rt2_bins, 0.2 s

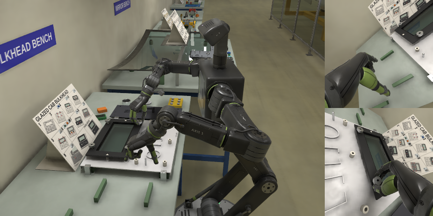R 417 -61 89, 0 0 -100, 80 60 0, 21, tips 15 28 124, 24 64 126, 6 63 125, -10 43 56, -22 42 51. L 376 443 194, 0 -1 -100, -98 18 0, 69, tips 15 11 123, 15 -103 125, 6 -43 74, -10 -40 66, -22 -39 60. Base. Camera 291 1362 846, 0 -90 -43, -100 1 -1

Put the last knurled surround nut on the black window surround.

0 129 126 127 128 128 128 240 128 128 128 128 127 127 128 128 128 128 128 128 128 128 128 128 128 128 128 128 128 72 128 128 128 128 128 128 128 128 128 128 128 128 128 128 128 128 128 128
